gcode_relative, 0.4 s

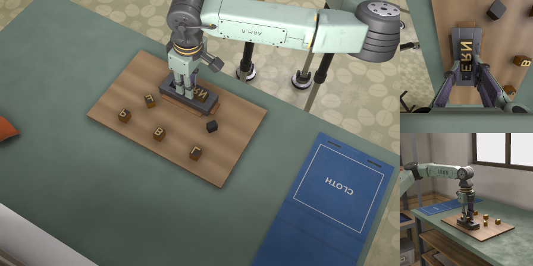R 577 -274 61, 0 0 -100, 94 -34 0, 23. Camera 1175 -147 926, -48 -8 -88, -18 98 1

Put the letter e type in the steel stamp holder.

G91 G1 X0.3 Y-0.7 Z-3.0 A0.0 B0.0 C0.0 S18.6
